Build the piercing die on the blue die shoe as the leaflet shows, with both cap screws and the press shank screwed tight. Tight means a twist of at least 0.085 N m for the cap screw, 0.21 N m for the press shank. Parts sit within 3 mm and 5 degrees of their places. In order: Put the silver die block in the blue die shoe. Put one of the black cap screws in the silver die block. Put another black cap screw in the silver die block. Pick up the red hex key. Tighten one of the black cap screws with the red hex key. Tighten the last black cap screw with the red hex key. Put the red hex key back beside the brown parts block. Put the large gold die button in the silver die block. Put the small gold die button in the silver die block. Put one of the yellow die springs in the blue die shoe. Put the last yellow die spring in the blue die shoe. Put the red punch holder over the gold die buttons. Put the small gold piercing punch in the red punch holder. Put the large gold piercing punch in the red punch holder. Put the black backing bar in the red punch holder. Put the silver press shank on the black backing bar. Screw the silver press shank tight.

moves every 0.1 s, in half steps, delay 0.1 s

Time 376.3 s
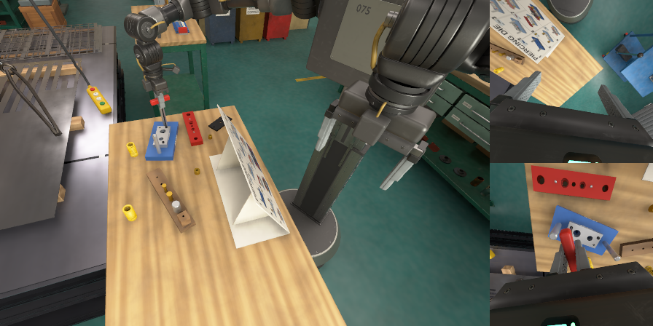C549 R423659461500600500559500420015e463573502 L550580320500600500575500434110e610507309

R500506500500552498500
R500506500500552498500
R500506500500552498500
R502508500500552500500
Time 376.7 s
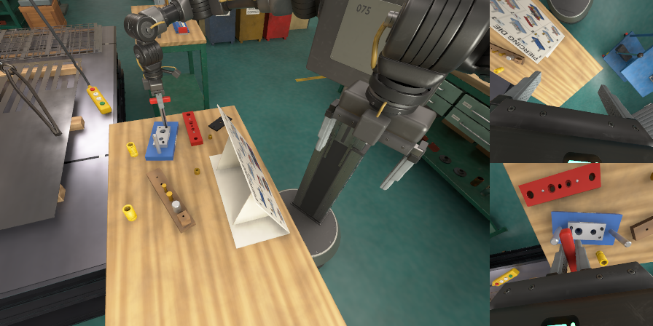C549 R423659461500600500529500404015e463574501 L550580320500600500575500434110e610507309

R502508500500550500500
R502506500500538500500
hold
hold
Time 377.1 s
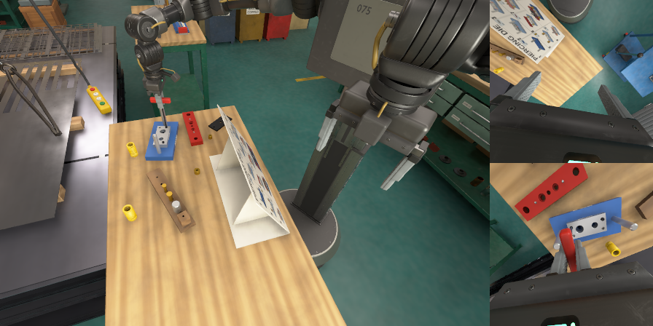C549 R423659461499600500501500400015e463575502 L550580320500600500575500434110e610507309

hold
hold
R502502500
R502496498
R502492500e496488499
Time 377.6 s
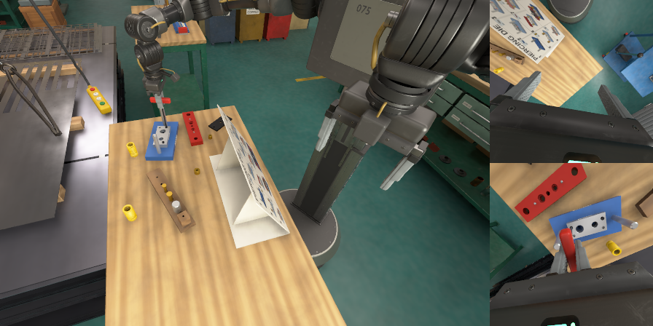C549 R423659461499600500500500400015e463575502 L550580320500600500575500434110e610507309

R500488502498494498500
R500490500498458498500e494470499
R502494500500418500500
R502498498500392500500
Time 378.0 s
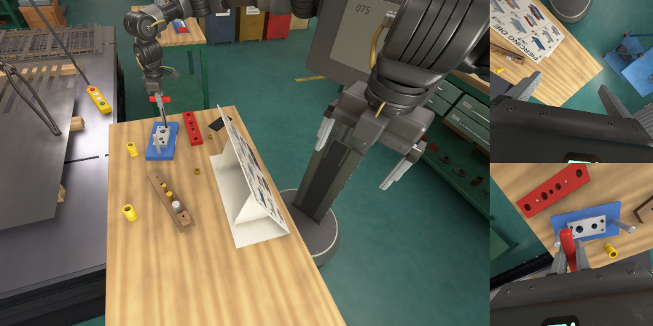C549 R423658461501600499517499401015e463572502 L550580321500600500575500434110e610506309

R502500500500388500500e498488500
R500500500500388500500
R498498500500388500500
R500500500500386500500
